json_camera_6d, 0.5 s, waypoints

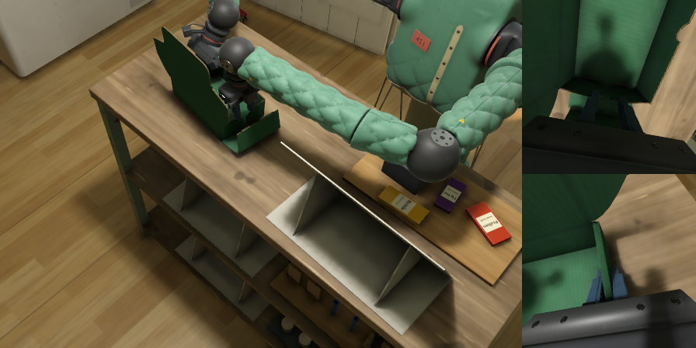R -197 -279 1661, -45 77 45, -63 -63 45, 12. L -45 -166 1523, 5 54 84, 78 -55 31, 34. Camera 1218, 1 -58 -81
{"right": {"position": [-0.197, -0.279, 1.661], "rotation": [-0.631, 0.075, -0.772, -0.630, -0.631, 0.453], "gripper": 0.012}, "left": {"position": [-0.045, -0.166, 1.523], "rotation": [-0.629, -0.635, 0.448, 0.776, -0.549, 0.310], "gripper": 0.034}}

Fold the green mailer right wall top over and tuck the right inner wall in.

{"right": {"position": [-0.199, -0.263, 1.685], "rotation": [-0.631, 0.081, -0.771, -0.630, -0.634, 0.449], "gripper": 0.009}, "left": {"position": [-0.045, -0.162, 1.530], "rotation": [-0.629, -0.635, 0.449, 0.776, -0.551, 0.308], "gripper": 0.035}}
